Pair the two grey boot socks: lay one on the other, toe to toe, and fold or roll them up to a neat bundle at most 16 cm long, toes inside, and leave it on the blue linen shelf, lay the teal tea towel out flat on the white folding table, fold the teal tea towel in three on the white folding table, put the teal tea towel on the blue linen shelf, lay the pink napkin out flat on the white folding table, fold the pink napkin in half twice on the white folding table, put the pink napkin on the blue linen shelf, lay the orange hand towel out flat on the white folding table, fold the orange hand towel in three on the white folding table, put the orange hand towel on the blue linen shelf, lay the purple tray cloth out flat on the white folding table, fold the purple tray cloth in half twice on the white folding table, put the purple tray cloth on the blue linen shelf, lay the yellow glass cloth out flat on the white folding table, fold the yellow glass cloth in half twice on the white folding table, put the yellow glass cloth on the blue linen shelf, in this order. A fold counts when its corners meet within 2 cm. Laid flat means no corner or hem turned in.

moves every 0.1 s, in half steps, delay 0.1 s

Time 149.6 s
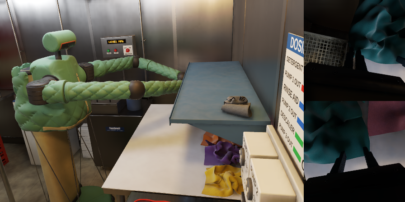C520 R571681680527596498494500400047e464601595 L578674726548587489478500402008e451599806

hold
R497502497500500500496
hold
R496502499500500500493
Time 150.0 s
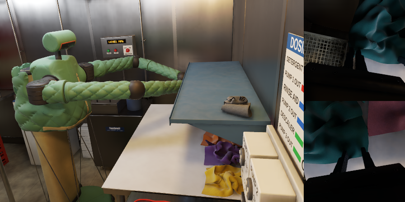C520 R571681680527596498494500400037e464601595 L578674726548587489478500402008e451599806

hold
R496502499500500500495
hold
R497502497500500500495
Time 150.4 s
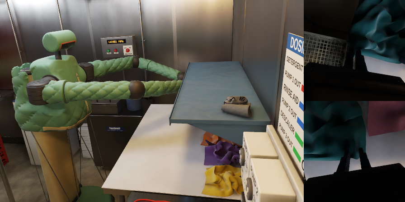C520 R571681680527596498494500400025e464601595 L578674726548587489478500402008e451599806

hold
R497500497500500500494
hold
R497502497500500500495
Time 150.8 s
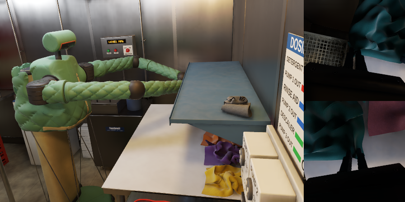C520 R571681680527596498494500400015e464601595 L578674726548587489478500402008e451599806

hold
R495502496500500500496
hold
hold
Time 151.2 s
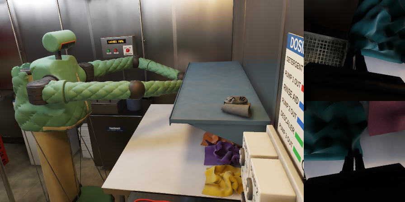C520 R571681681527596498494500400006e464601595 L578674726548587489478500402008e451599806

hold
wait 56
R488498495498504496500 L490494502502498501500
R477490493497508492500 L479490503503498505500
R464474493496512486500 L465484501503496508500
